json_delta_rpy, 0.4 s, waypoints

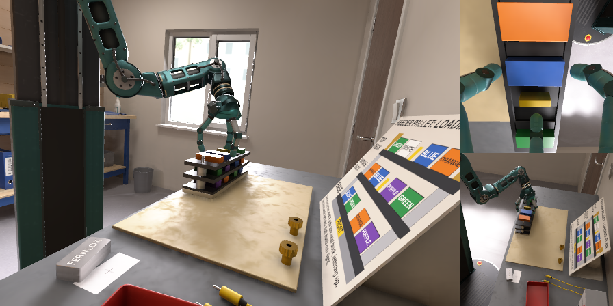R 281 336 119, 0 0 -100, -99 10 0, 93, tips 0 -57 152, 48 28 153, -45 26 153. Base. Camera 799 -158 235, -69 71 -17, 70 71 10

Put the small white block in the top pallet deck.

{"arm": {"position": {"x": 17.6, "y": -41.6, "z": 24.5}, "rotation": {"roll": 0.0, "pitch": 0.0, "yaw": -7.4}, "grip": 0.41, "thumb": {"thumb_x": 0.0, "thumb_y": 19.6, "thumb_z": 0.1}, "index": {"index_x": -16.2, "index_y": -9.6, "index_z": 0.0}, "middle": {"middle_x": 11.9, "middle_y": -7.0, "middle_z": 0.1}}, "base": {"forward": -0.1, "left": 0.0, "turn_left": 0.0}}
